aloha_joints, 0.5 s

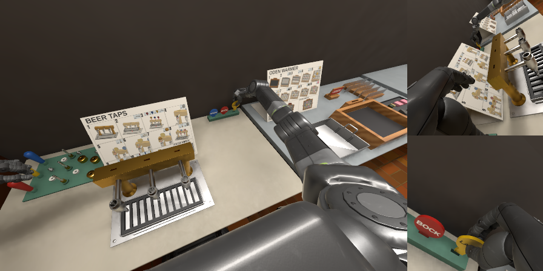R joints 61 38 -39 37 63 -45 -15, 676 -470 94, 13 0 -99, 99 0 13, 0, tips 15 37 124, 24 53 126, 6 53 125, -10 43 56, -22 42 51. L joints 72 97 -73 99 147 -70 -79, 345 398 274, 12 -32 -94, -32 88 -34, 96, tips 15 12 123, 21 -106 124, 4 -106 125, -13 -107 122, -28 -104 102. Torso joints 319. Base. Head -20 49. Camera 76 -26 626, 60 -23 -77, -34 -94 1
[1.265, 1.691, -1.273, 1.728, 2.573, -1.224, -1.380, 1.00, 0.015, 0.012, 0.123, 0.021, -0.106, 0.124, 0.004, -0.106, 0.125, -0.013, -0.107, 0.122, -0.028, -0.104, 0.102, 1.057, 0.661, -0.678, 0.653, 1.092, -0.784, -0.270, 0.00, 0.015, 0.037, 0.124, 0.024, 0.053, 0.126, 0.006, 0.053, 0.125, -0.010, 0.043, 0.056, -0.022, 0.042, 0.051, 0.319, 0.000, 0.000, 0.000, -0.350, 0.852]

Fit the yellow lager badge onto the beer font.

[1.265, 1.691, -1.273, 1.728, 2.573, -1.224, -1.380, 1.00, 0.015, 0.012, 0.123, 0.021, -0.106, 0.124, 0.004, -0.106, 0.125, -0.013, -0.107, 0.122, -0.028, -0.104, 0.102, 1.045, 0.692, -0.680, 0.729, 1.073, -0.814, -0.216, 0.00, 0.016, 0.051, 0.119, 0.022, 0.047, 0.122, 0.006, 0.047, 0.122, -0.010, 0.044, 0.055, -0.021, 0.041, 0.051, 0.319, 0.000, 0.000, 0.000, -0.350, 0.850]
